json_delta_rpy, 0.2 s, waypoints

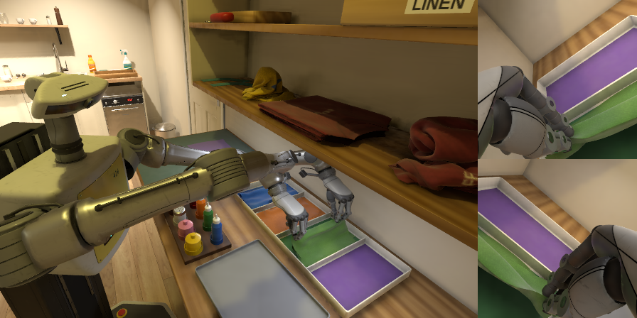R 664 110 77, 11 -15 -98, 60 -77 19, 0, tips 17 42 135, 25 56 135, 8 55 136, -11 47 60. L 829 206 77, 11 -15 -98, -56 81 -19, 0, tips 17 -45 135, 27 -56 136, 6 -54 135, -11 -47 60. Base. Camera 483 -557 699, -2 89 -46, 100 3 2

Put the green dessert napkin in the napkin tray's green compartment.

{"right": {"position": {"x": -2.9, "y": 6.1, "z": -10.3}, "rotation": {"roll": 2.3, "pitch": 1.7, "yaw": 0.0}, "thumb": {"thumb_x": 2.0, "thumb_y": 20.6, "thumb_z": -7.9}, "index": {"index_x": -2.1, "index_y": -9.2, "index_z": -3.8}, "middle": {"middle_x": -1.8, "middle_y": -11.2, "middle_z": -5.9}, "ring": {"ring_x": 0.0, "ring_y": 0.1, "ring_z": 0.0}}, "left": {"position": {"x": -4.8, "y": 7.4, "z": -9.2}, "rotation": {"roll": 2.6, "pitch": 1.4, "yaw": 0.0}, "thumb": {"thumb_x": 2.5, "thumb_y": -21.3, "thumb_z": -8.6}, "index": {"index_x": -3.4, "index_y": 10.9, "index_z": -4.3}, "middle": {"middle_x": -0.2, "middle_y": 8.1, "middle_z": -3.9}, "ring": {"ring_x": 0.0, "ring_y": -0.1, "ring_z": 0.0}}, "base": {"forward": 0.2, "left": -0.2, "turn_left": 0.0}}
